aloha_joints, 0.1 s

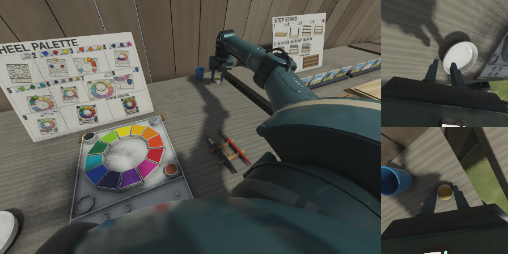R joints 82 55 -73 36 -106 78 18, 564 -621 25, 21 -16 -97, -60 -80 0, 41. L joints 110 74 -108 107 -68 85 15, 396 322 66, -8 -28 -96, -26 -92 29, 30. Torso joints 280. Base. Head -39 46. Camera 92 -51 389, 54 -44 -72, -63 -78 0
[1.920, 1.297, -1.883, 1.872, -1.189, 1.489, 0.268, 0.27, 1.437, 0.955, -1.273, 0.636, -1.848, 1.368, 0.317, 0.37, 0.280, 0.000, 0.000, 0.000, -0.681, 0.799]

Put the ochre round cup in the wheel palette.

[1.920, 1.297, -1.883, 1.872, -1.189, 1.489, 0.268, 0.27, 1.437, 0.956, -1.273, 0.636, -1.848, 1.368, 0.317, 0.34, 0.280, 0.000, 0.000, 0.000, -0.679, 0.798]
